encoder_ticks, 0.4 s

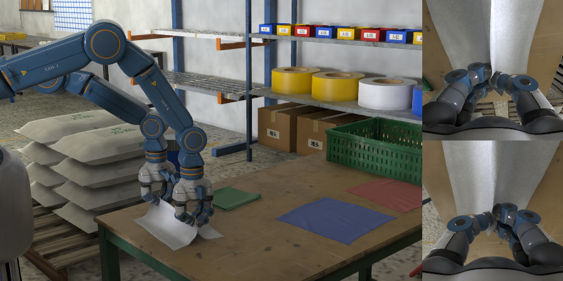R joints 19 56 -18 85 -4 31 -20, 477 -414 55, 0 0 -100, 100 -8 0, 0, tips 0 -8 111, 15 9 114, -15 9 113. L joints -36 96 -1 39 -18 59 43, 492 -231 54, 0 0 -100, -100 8 0, 0, tips 0 8 111, 15 -9 113, -15 -9 113. Torso joints 249. Camera -348 -1527 633, 60 76 -26, 78 -63 -2
2267,2680,1839,3010,1998,2406,1816,0,0,-8,111,15,9,114,-15,9,113,1634,3141,2039,2487,1843,2716,2537,0,0,8,111,15,-9,113,-15,-9,113,249

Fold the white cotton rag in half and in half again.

2277,2706,1843,2994,1999,2394,1814,1,0,-7,110,15,8,113,-15,8,112,1640,3175,2038,2452,1843,2717,2532,0,0,8,110,15,-8,113,-15,-8,113,249
